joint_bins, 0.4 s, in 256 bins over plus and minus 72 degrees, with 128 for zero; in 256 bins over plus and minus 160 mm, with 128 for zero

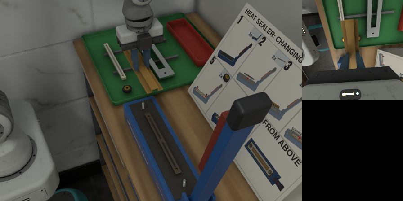R joints 1 5 116 -1 59 95, 469 -13 122, 0 -1 -100, 100 -10 0, 20. Torso joints 380. Base. Camera 157 -687 717, 32 63 -70, 89 -46 -1

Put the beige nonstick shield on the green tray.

108 135 118 129 131 147 1 128 128 128 128
